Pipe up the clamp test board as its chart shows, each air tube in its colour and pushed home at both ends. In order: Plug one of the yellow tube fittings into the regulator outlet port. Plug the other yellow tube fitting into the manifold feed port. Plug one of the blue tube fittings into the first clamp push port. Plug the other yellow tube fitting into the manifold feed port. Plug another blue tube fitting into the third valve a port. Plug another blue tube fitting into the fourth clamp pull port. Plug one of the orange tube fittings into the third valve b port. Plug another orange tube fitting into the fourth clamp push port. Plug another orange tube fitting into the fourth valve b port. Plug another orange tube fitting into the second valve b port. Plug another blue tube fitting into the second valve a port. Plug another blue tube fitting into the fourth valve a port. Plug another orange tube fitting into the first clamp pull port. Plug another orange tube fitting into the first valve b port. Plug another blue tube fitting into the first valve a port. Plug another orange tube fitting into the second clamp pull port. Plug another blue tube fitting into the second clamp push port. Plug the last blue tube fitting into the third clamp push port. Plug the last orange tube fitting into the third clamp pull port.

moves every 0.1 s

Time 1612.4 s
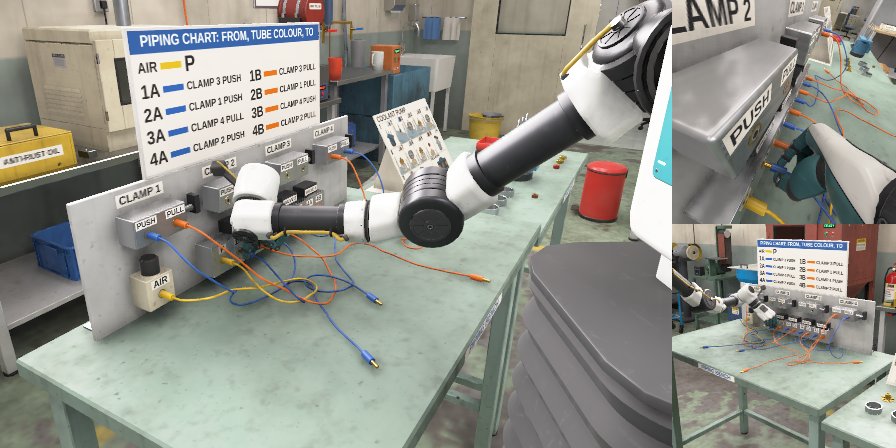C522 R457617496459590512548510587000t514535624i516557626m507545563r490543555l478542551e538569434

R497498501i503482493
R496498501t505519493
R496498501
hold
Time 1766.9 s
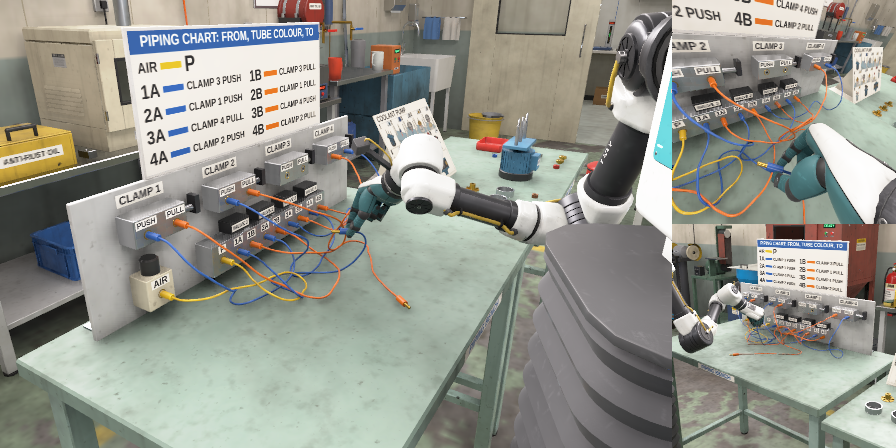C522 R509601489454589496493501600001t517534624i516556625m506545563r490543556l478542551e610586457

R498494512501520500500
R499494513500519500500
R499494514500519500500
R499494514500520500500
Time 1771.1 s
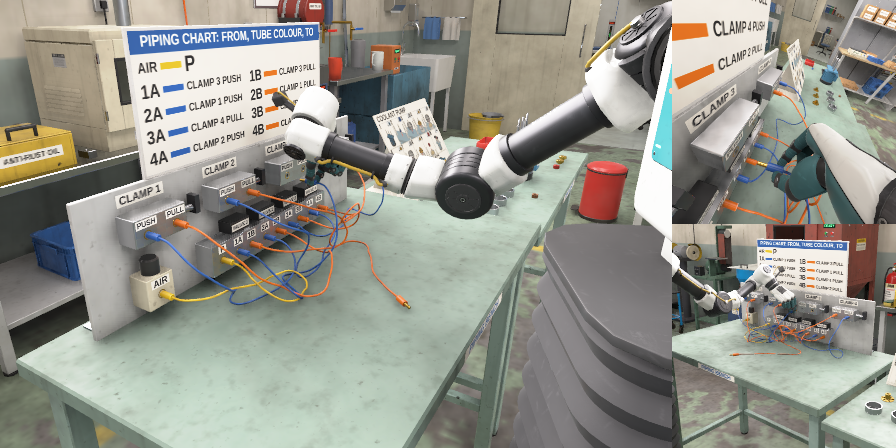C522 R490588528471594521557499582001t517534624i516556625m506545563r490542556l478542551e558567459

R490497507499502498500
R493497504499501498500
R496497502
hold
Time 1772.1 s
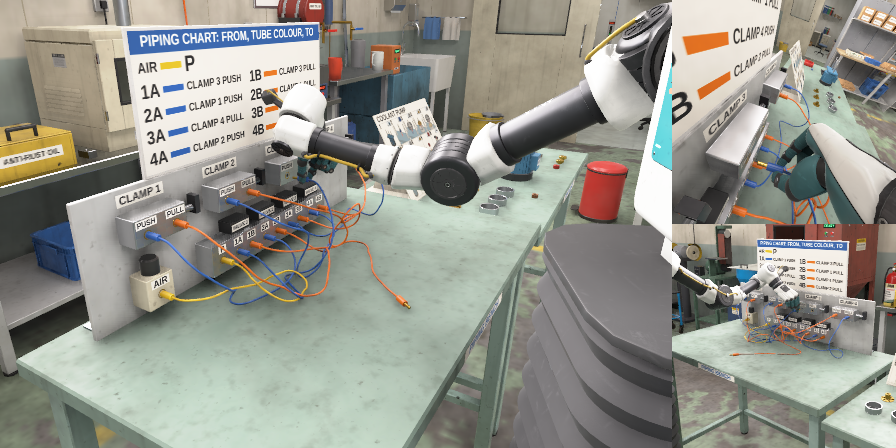C522 R485587531473594521558499581001t517534624i516556625m506545563r490543556l478542551e551561458

R494497502
hold
hold
hold
hold
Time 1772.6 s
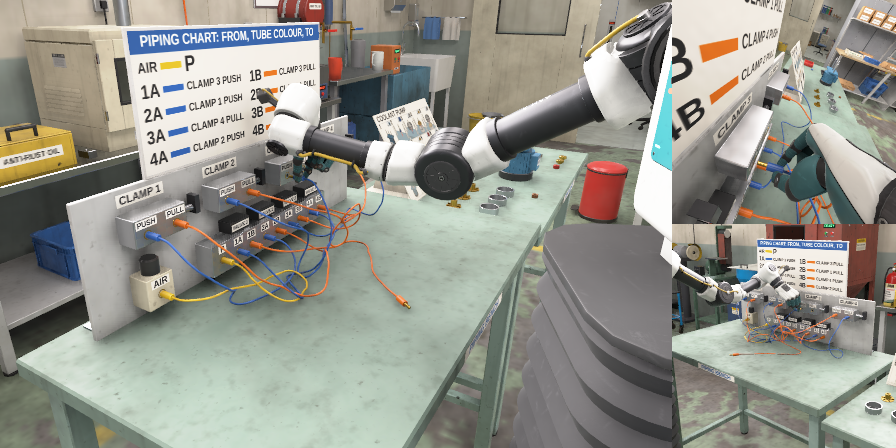C522 R483587531473594521559499581001t517534624i516556625m506545563r490543556l478542551e549559458

R501498499
hold
R500497499
R499497500
R498497501
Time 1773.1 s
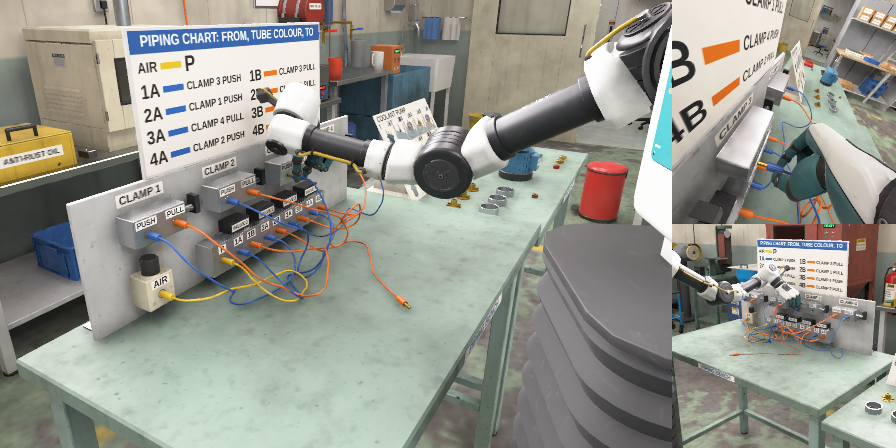C522 R483587532473594521559499581001t517534624i516556625m506545563r490543556l478542551e548558458

R498498501
R498497501
R499497501
hold
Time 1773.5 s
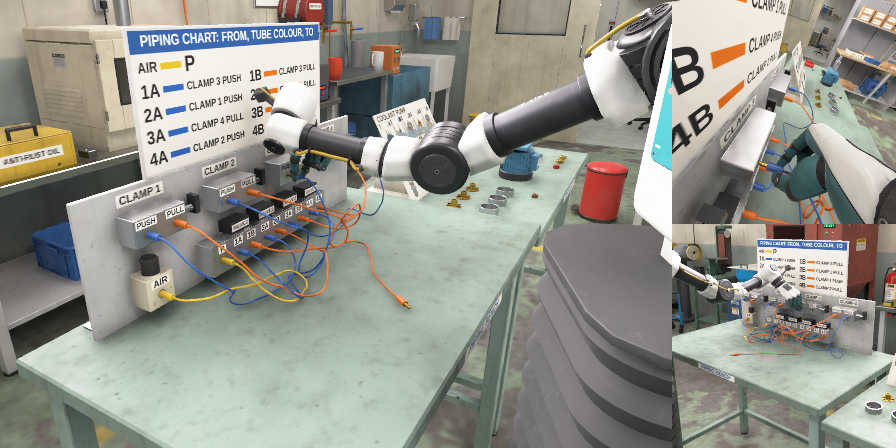C522 R482587533473594521559499581001t517534624i516556625m506545563r490543556l478542551e547556458

R501498499
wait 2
R500498499
R500498500
R499498500
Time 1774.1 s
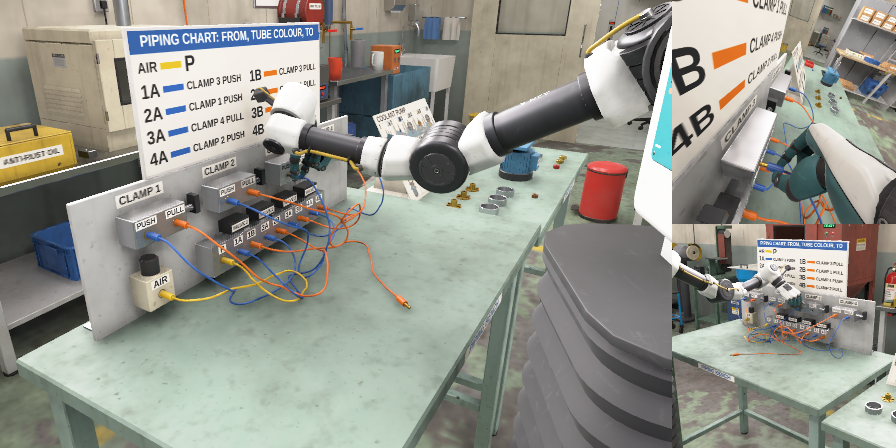C522 R482587533473594521559499581001t516534624i516556625m506545563r490543556l478542551e546556458

R499498501
R499498500
hold
hold
R499498500
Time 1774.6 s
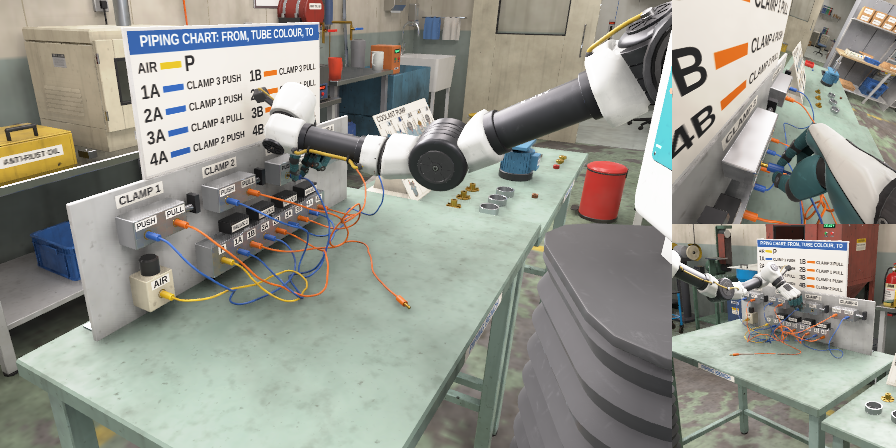C522 R481587533473594521559499581001t516535624i516556625m506545563r490543556l478542551e546555458

R498498500
R497498500
R497498500
hold
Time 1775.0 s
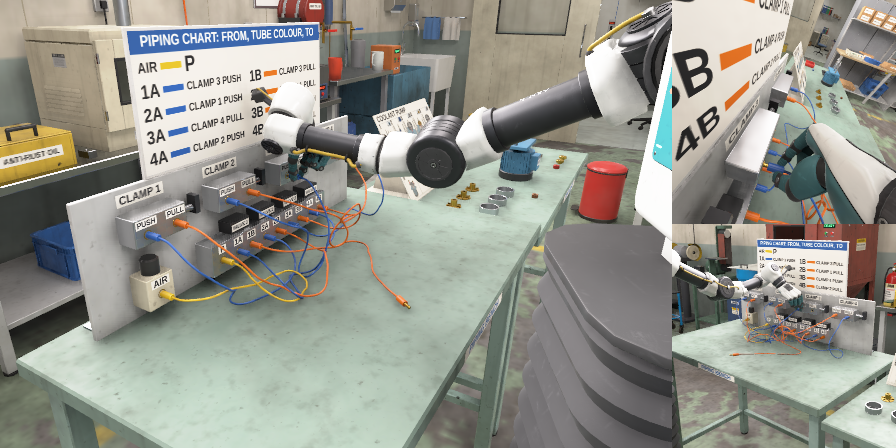C522 R480587534473594521559499581001t515535624i516557625m506545563r490543556l478542551e545553458

hold
hold
R499498500
R498498500
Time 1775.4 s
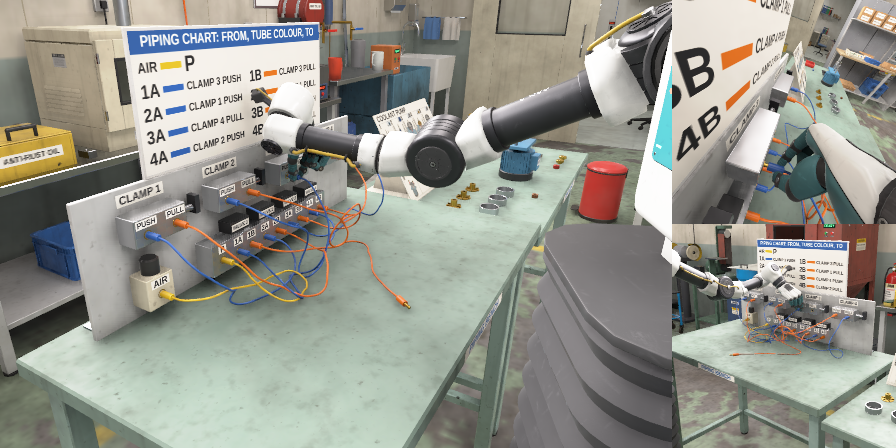C522 R480587534473594521559499581001t515535624i516557625m506545563r490543556l478542551e545553458

R497497500
R497497500
hold
hold
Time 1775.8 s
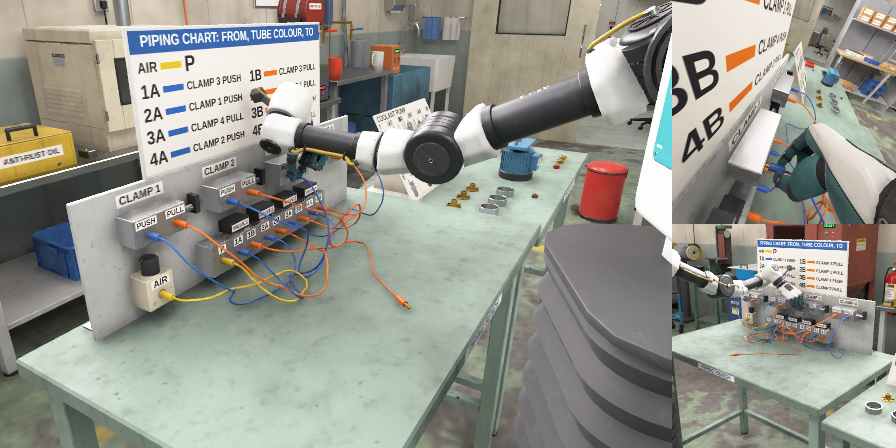C522 R480587534473594521559499581001t514535624i516557625m506545563r490543556l478542551e544552458

Rt505515495
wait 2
Rt502507498i501493498
R499498499t499500500i500499500
Rt500498500i500502500
Rt501496500i500504500
Rt501495500i499504499
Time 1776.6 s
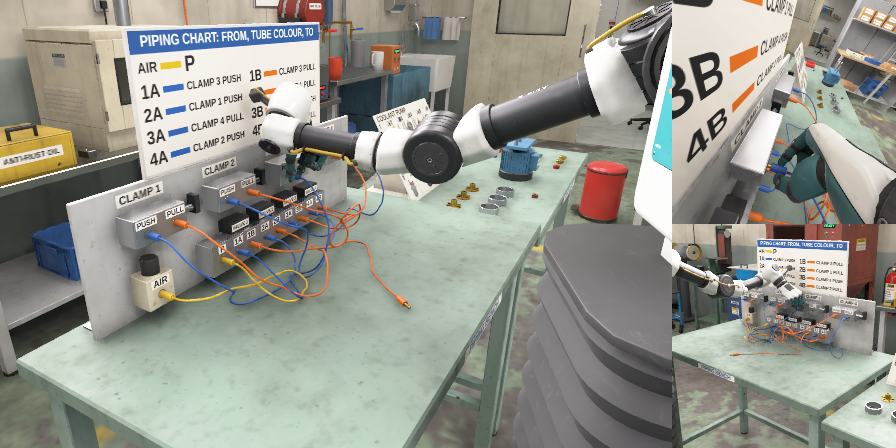C522 R479587534473594521559499581004t514533624i516559626m506545563r490543556l478542551e544552458

hold
Rt500499500i499503500m500500502r500498503l500499501
Rt501500500m500499507r500498506l501498505
Ri500502500m500499505r500498506l500498504
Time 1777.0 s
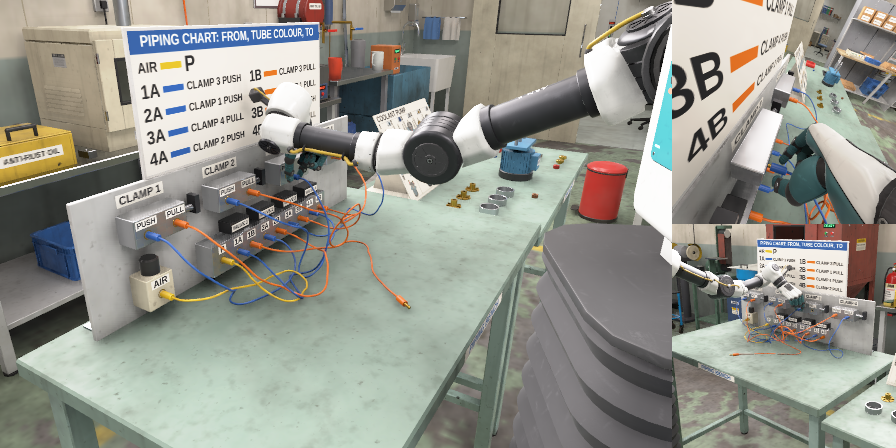C522 R479587534473594521559499581009t514530624i515564626m506545565r490541559l478541552e544552458

Rm500499507r500500503l500498506
R503498497501500502500m500500505r500500502l500499504
R506498495502500504500m500500505r500500502l501500504
R509499493503499505500r500499503
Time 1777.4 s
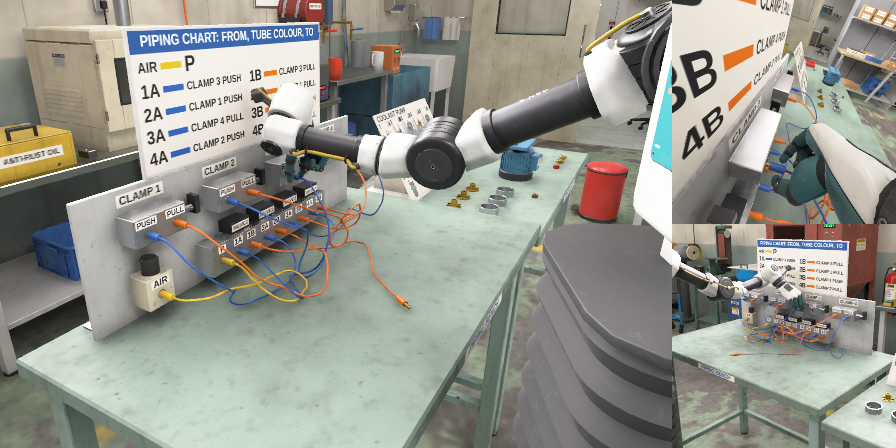C522 R480587533471593522559499581009t515530624i515565625m507544572r490540563l479539558e546555458

R510498493504499506500r500500502l500500501
R509498493503500505500m500500501r500500502
R507498494503500504500
R504498496502500503500
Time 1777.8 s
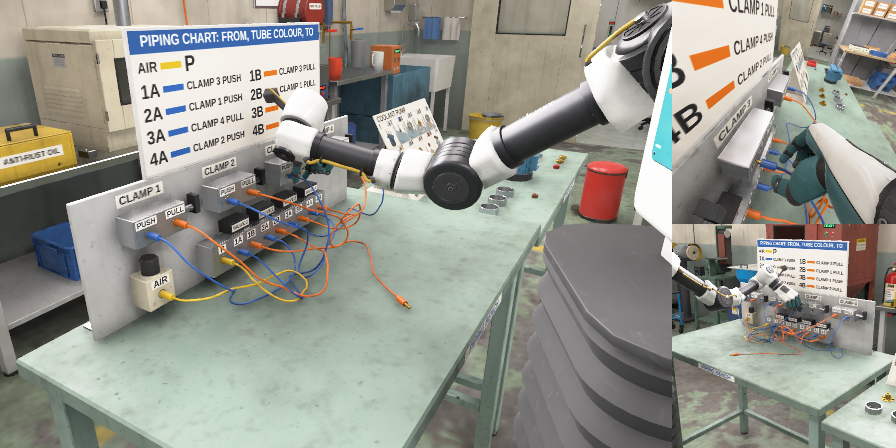C522 R482587532464590526559500581009t515530624i515565625m507544574r490540565l478539559e553563458

hold
hold
hold
R501499499t500504500i500496500
R502499500
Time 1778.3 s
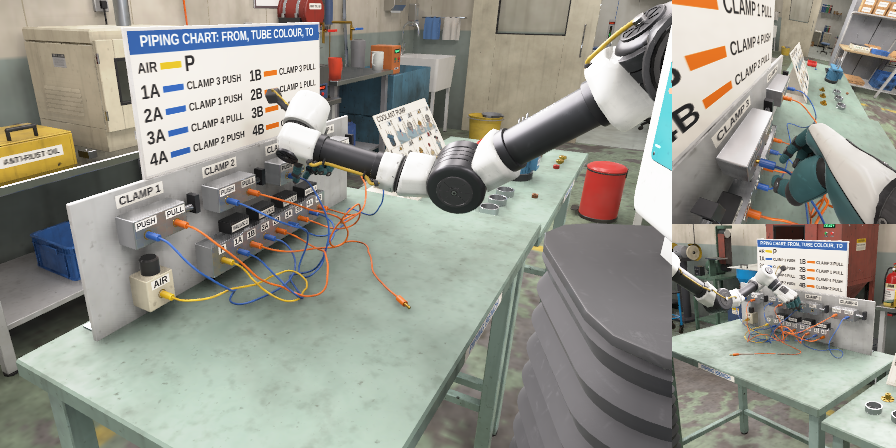C522 R483587531463589527559500581008t515530624i515564625m507544574r490540566l478539559e554564458

Ri500496500
R501498499t500503500i500495500
Rt500503500
Ri501495500
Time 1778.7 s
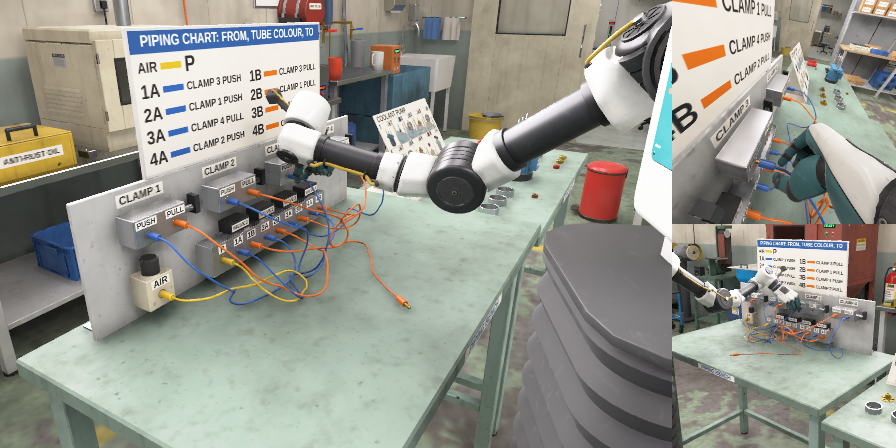C522 R483588531463589527559500581001t515535624i516558626m507544574r490540566l478539559e554564458

Rt500503500i501495500
Rt500503500i501495500
Rt500503501i501495500
R501498499t500504500i501494499
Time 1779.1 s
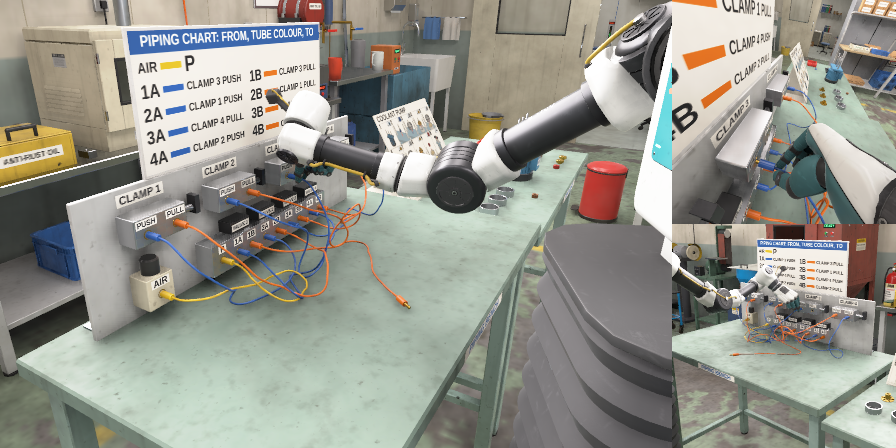C522 R483588531463589527559500581000t515537624i517554626m507544574r490540566l478539559e554564458

Rt500505500i501494498
Rt500507500i501494498
Ri500497499
R499498500t501510496i501488496m500500499
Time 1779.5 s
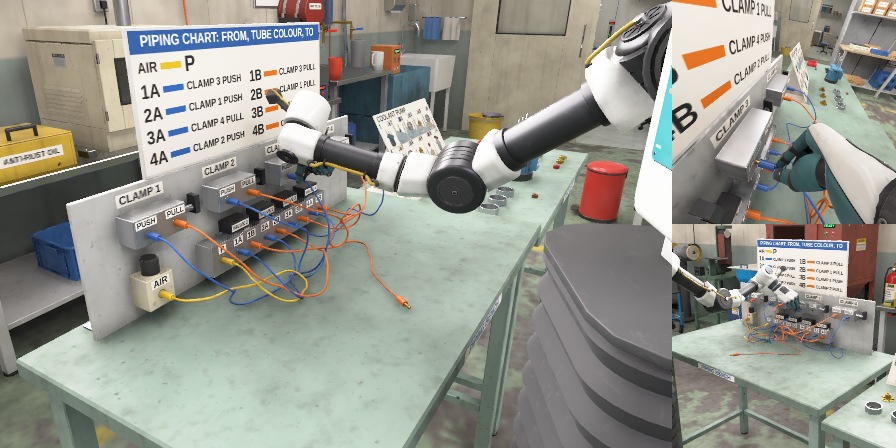C522 R483588531463589527559500581000t515540626i517555627m507544574r490540566l478539559e554564458

R498498500t503520491i504476490m500500497r500500497l501500498
R498498500t504530485i507466484
R497498500m500500497r500500497l501501497
R496499500i506469484m500500497r500500497
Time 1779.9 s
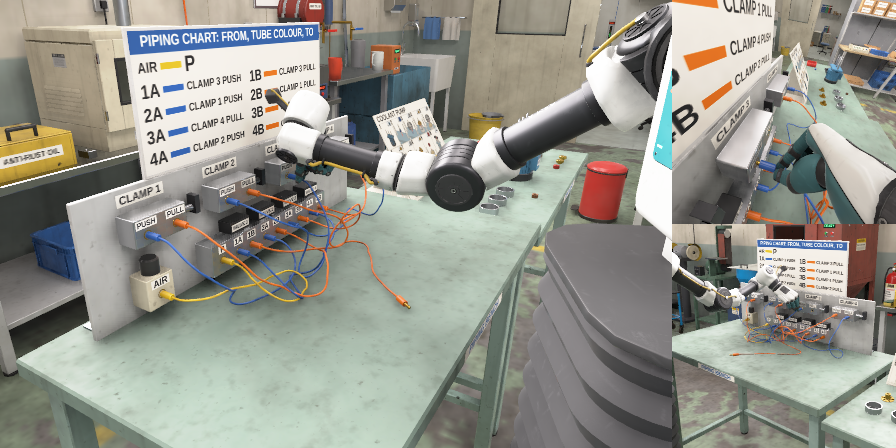C522 R483587532463589527559500581000t515539625i517551625m507544571r490540563l479539557e553563458

R494499501t504533485i506469484m500500497r500500497l500500498
R494499501m500500497r500500497l500500498
R493498502m500500497r500500497l500500498
R492499502m500500497l500501498
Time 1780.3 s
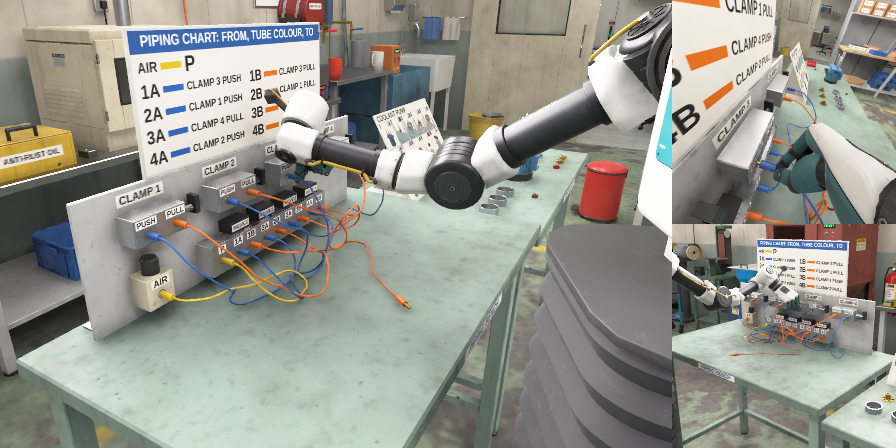C522 R483587532464589527559500581000t514539625i517551626m507544567r490540560l479540554e552562458

R491499503m500500497r500501498l500501498
R491499502m500500497r500501498l500501498
R490499502m500501498l500501498
R491500502m500501498r500501499
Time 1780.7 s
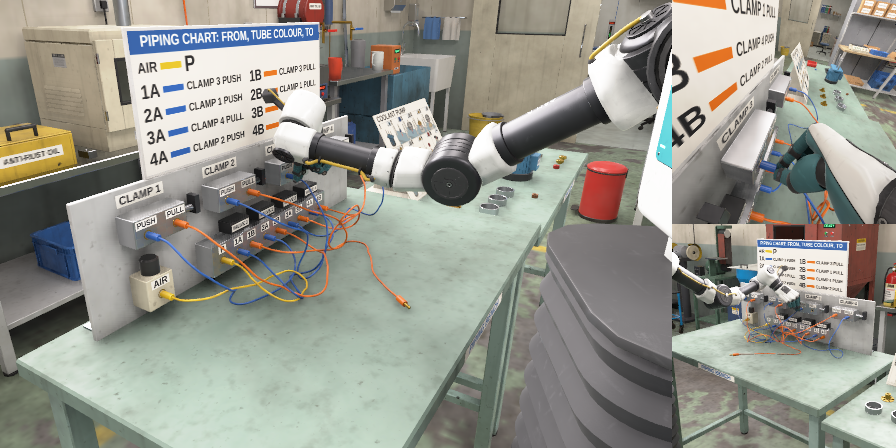C522 R481587533464589527559500581000t514539625i517551626m507544564r490541557l478541552e551561458

R491499502
Rr499501499
Rr499501499
hold
Rr500501499
hold
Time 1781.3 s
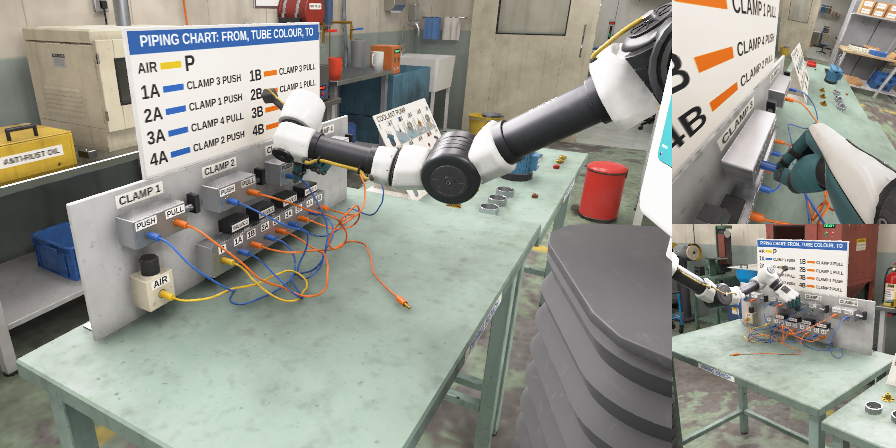C522 R481587533464589527559500581000t514539625i517552626m507545562r490542556l478542551e550560458

R493499501
R495499501r500501500
R496499500
R497499499
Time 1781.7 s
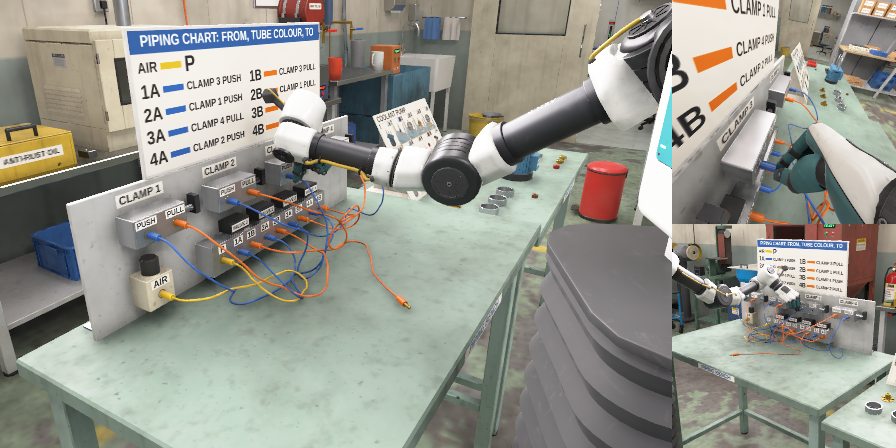C522 R481587533464589527559500581000t514539625i517552626m507545562r490543556l478542551e551561458

R499499498
R500499498
R500499498
R500499498
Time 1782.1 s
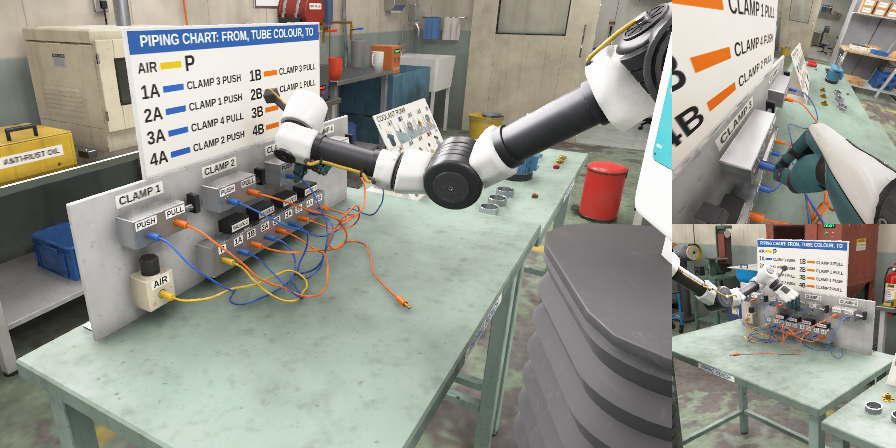C522 R482587532463589527559500581000t515539625i517551626m507545562r490543556l478542551e552563458

R501499497
R502500497
R502500498
hold
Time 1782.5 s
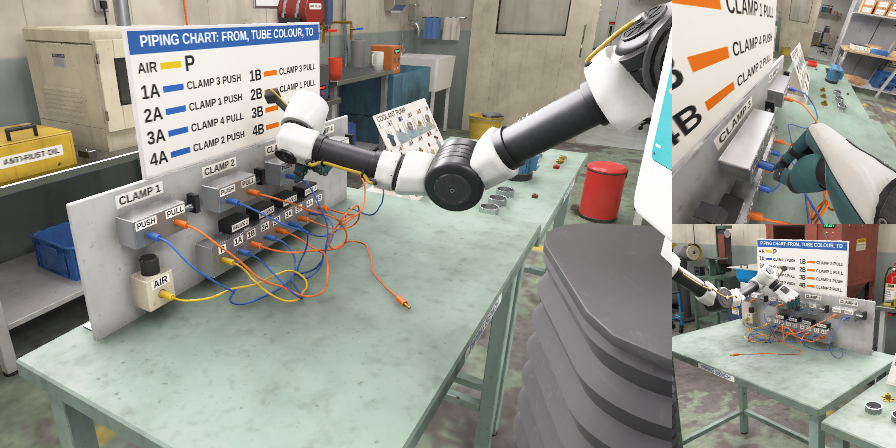C522 R482587532463589527559500581000t515539625i517551626m507545562r490543556l478542551e553563458

hold
Rt504531486i506471485m500500501
Rt502517493i503485493m500499504r500499502l501499502
Rt501498498i500505499m500498508r500498507l501498506
Rt499488499i496517500m500500507r500498506l500498505
Rt496486499i492516499m500500506l500499503
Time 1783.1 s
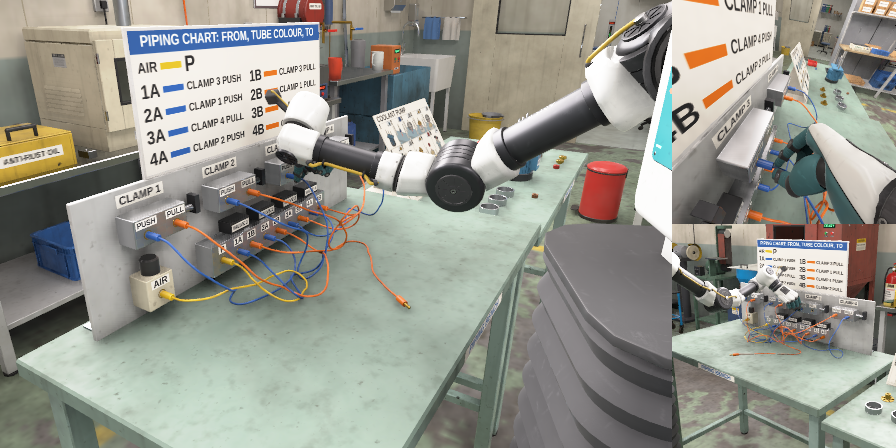C522 R482588532463589527559500581000t517537624i519557625m507543569r490541561l479540556e553564458

Ri495512499m500500505r500500502l500500502
Rt499496500i498502499m500500502r500500502
Ri500499500m499500502r500500502l500500502
Rr500500502l500500502
R502497499r500500502
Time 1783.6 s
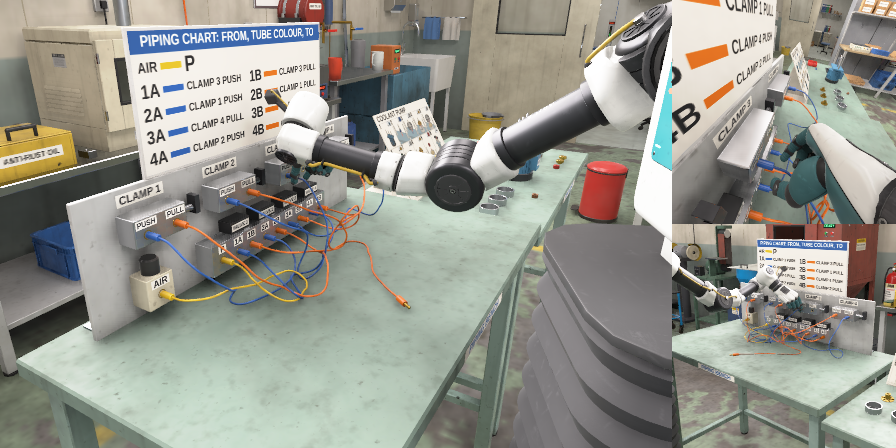C522 R482588532463589527559500581014t515526624i515568625m506543574r490541564l478539558e553564458

R502495498r500499502
R504492497
R507489495
R512485492
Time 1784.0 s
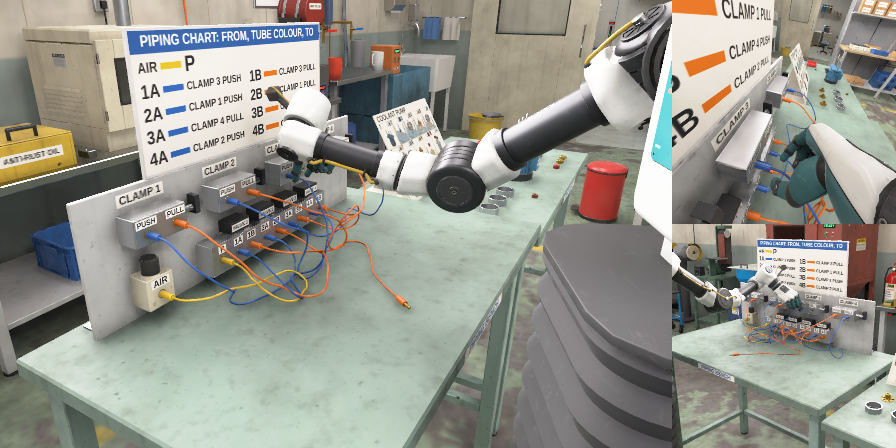C522 R484586531463589527559500581014t515526624i515568625m506543574r490540566l479539559e554564459

R516483489
R521482486
R521484486
R513490491
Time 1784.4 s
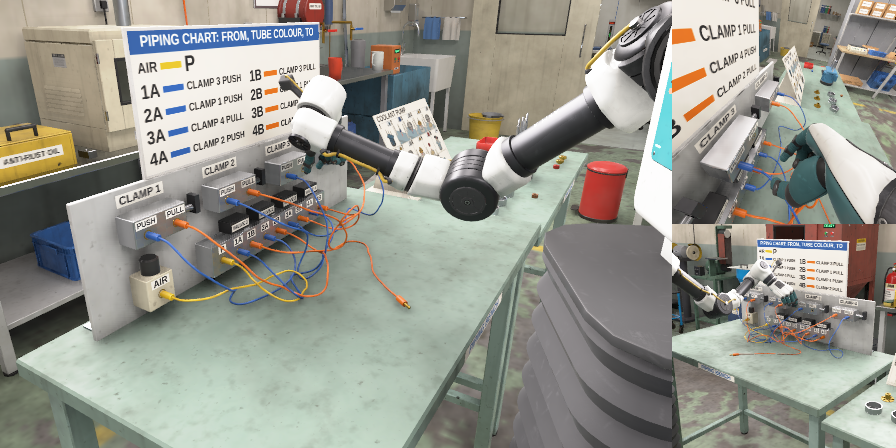C522 R491579527463589527559500581014t515526624i515568625m506543574r490540566l479539559e561569460

R505496496
hold
hold
R501500492500496500500
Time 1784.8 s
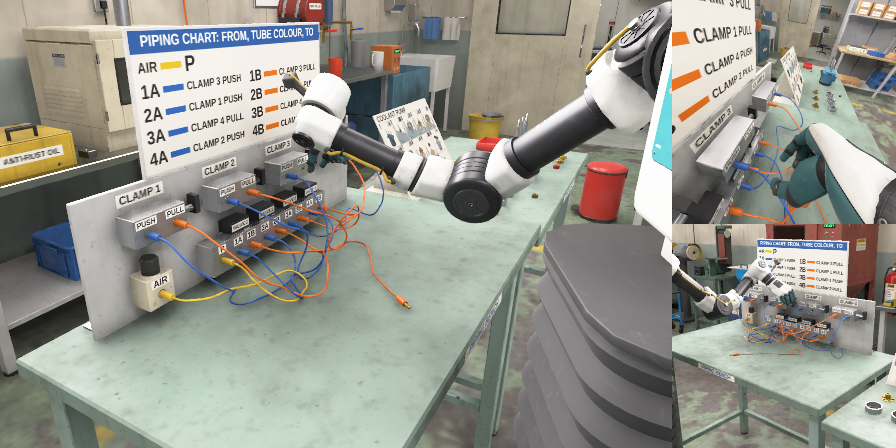C522 R492579526463589527559500581014t515526624i515568625m506543574r490540566l479539559e561569460

R502502484500492500500
R502504475500487500500
R502505471500483500500
R503506471500481500500
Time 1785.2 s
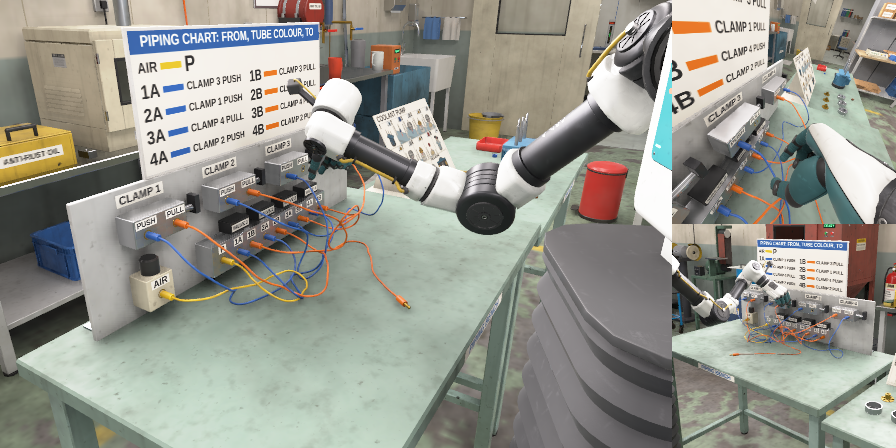C522 R492581517459589520544500590014t515526624i515568625m506543574r490540566l479539559e568575458

R504506473500480500500
R504505475499480500500
R504504476499480501500
R503504478499480501500
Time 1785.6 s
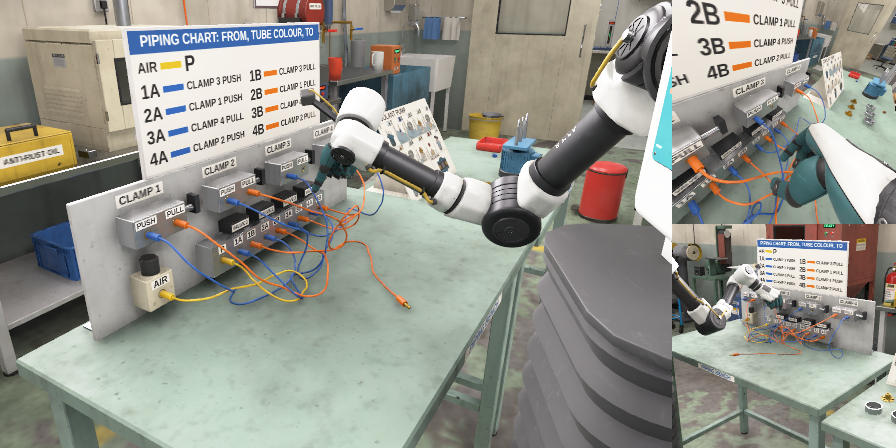C522 R493584506455589508518501598014t515526624i515568625m506543574r490540566l479539559e579580459

R503505479500480500500
R504505480500481500500
R504505479500480500500
R504505480500480500500
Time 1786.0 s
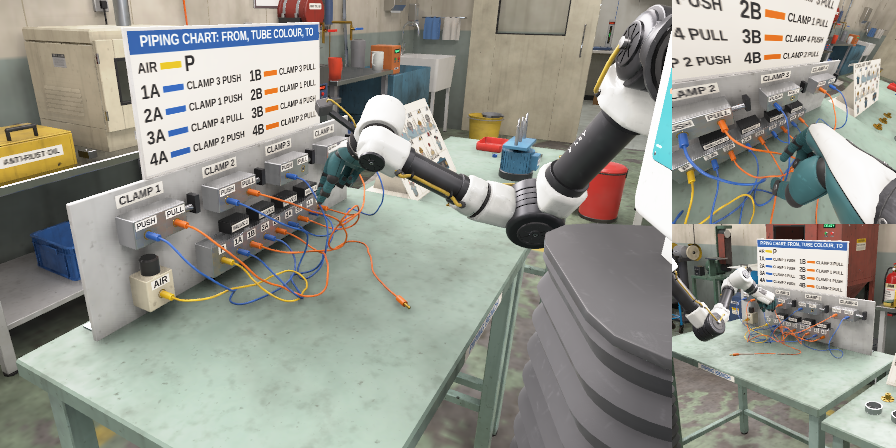C522 R495587498455589495489500599014t515526624i515568625m506543574r490540566l479539559e590582462

R504505481499480500500
R505506482499480500500
R505505482499480501500
R505505482500481501500
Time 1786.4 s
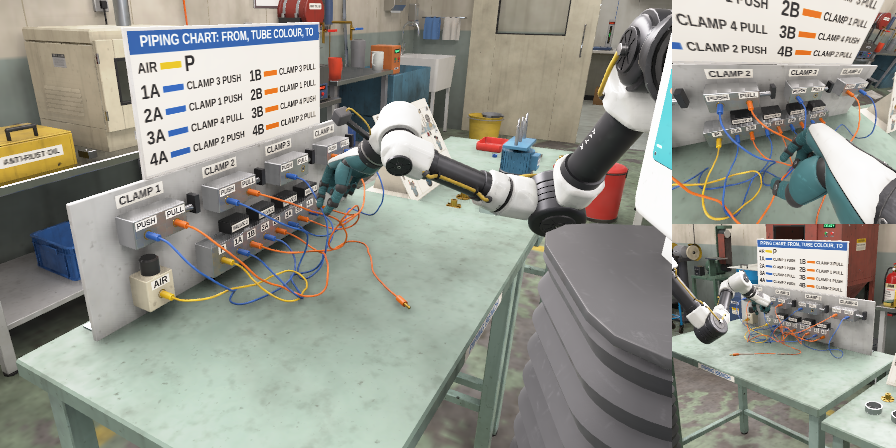C522 R497590490458589482462501592014t515526624i515568625m506543574r490540566l479539559e601579468

R505506482500481500500
R506507483500480500500
R507506484499480500500
R507507486499480500500
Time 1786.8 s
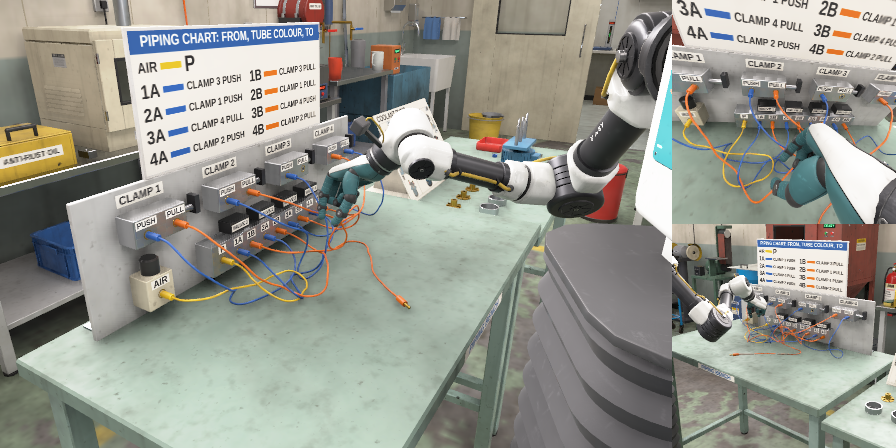C522 R499593484463589472441501581014t515526624i515568625m506543574r490540566l479539559e611572476

R507508486499480500500
R508508486500480500500
R509508485500480501500
R509509486500481501500
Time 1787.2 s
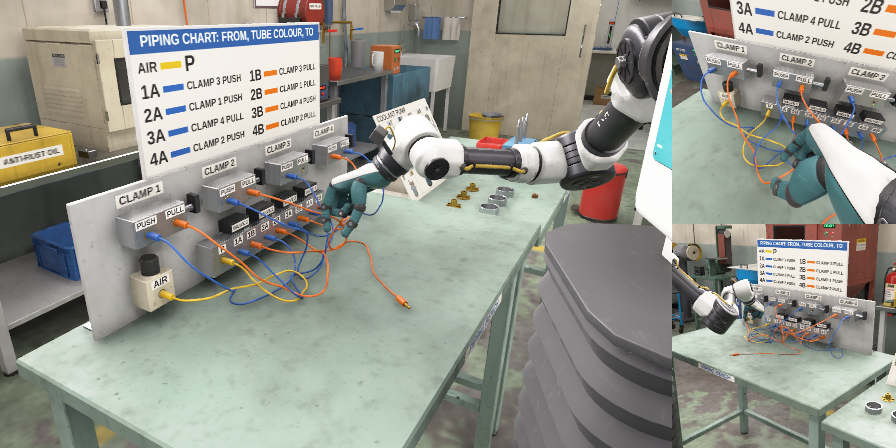C522 R503597477474589462418501558014t515526624i515568625m506543574r490540566l479539559e617562485

R509510487499481500500
R509511488499481500500
R510511488500480500500
R511511488500480500500
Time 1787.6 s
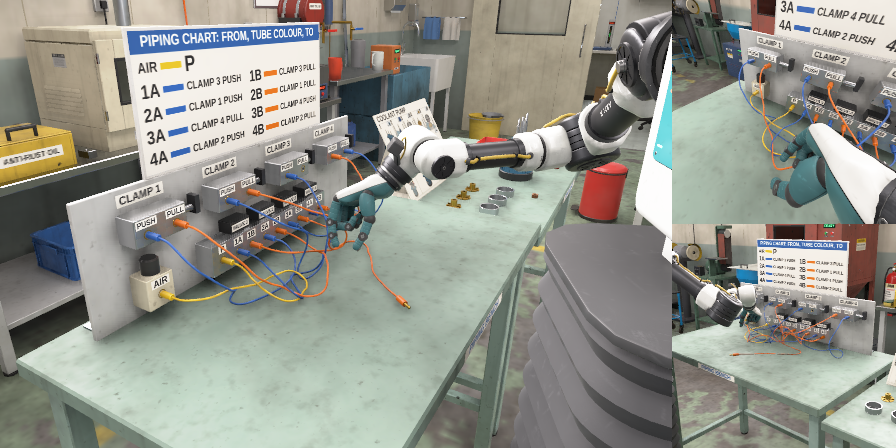C522 R508602472485588455406501533014t515526624i515568625m506543574r490540566l479539559e619556489

R512512489500480500500
R513512491500480500500
R514512492500480500500
R514513494500481500500
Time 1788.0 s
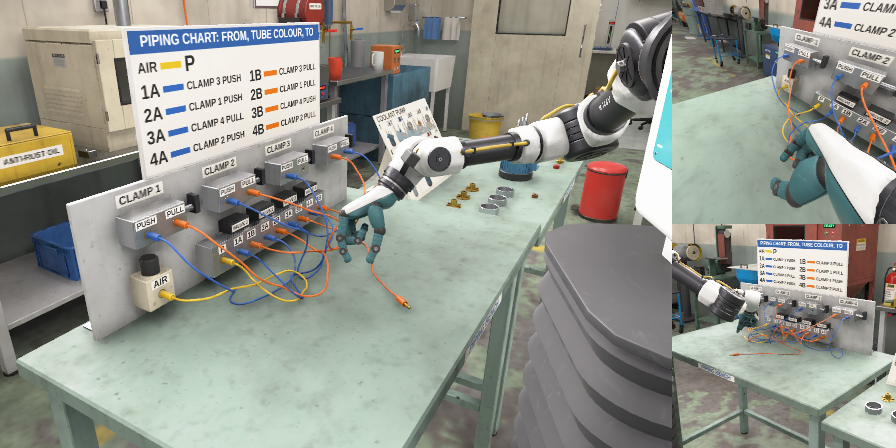C522 R514607468498588453400501505014t515526624i515568625m506543574r490540566l479539559e619552491

R515514494500480500500
R517515495500480500500
R519516496500480500500
R521517499500480500500
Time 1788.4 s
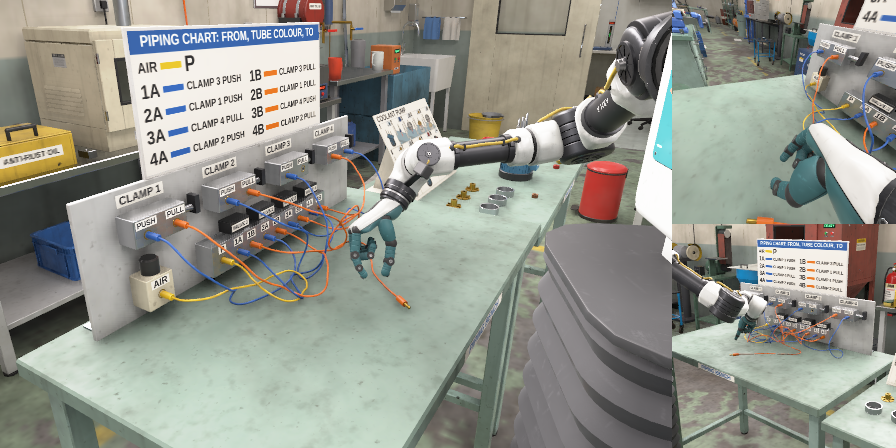C522 R521614467511588454403501478014t515526624i515568625m506543574r490540566l479539559e617554490

R522517501500480500500
R522514503500483500500
R521512505500486500500
R518508506500491499500
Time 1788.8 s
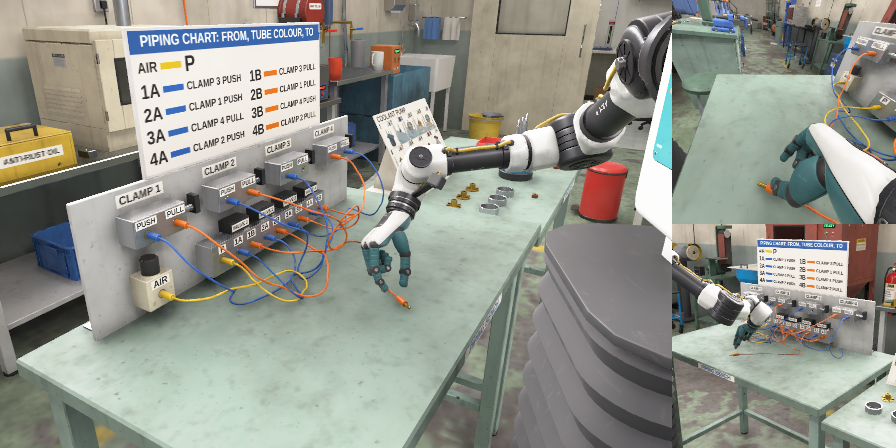C522 R530621468522588458411500455014t515526624i515568625m506543574r490540566l479539559e616556489

R514504505500496499500
R508501503
R503499501500499500500
hold
